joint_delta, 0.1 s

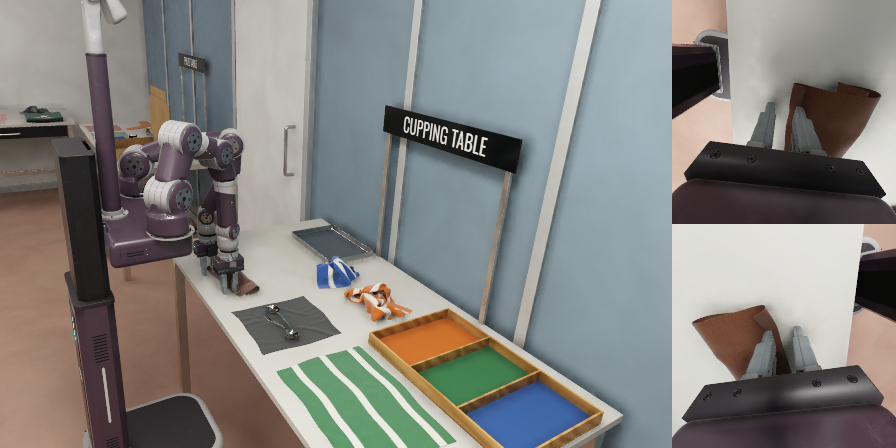R joints -31 21 81 74 1 3 -59, 283 -53 14, 1 1 -100, -100 1 -1, 27. L joints -21 67 9 131 0 -26 -69, 267 109 14, 0 0 -100, 100 -1 0, 26. Torso joints 803. Base. Camera -288 -1559 885, 52 78 -36, 84 -53 6

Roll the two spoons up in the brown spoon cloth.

R489493511511514487497499 L491502511509498480511499 B500500500
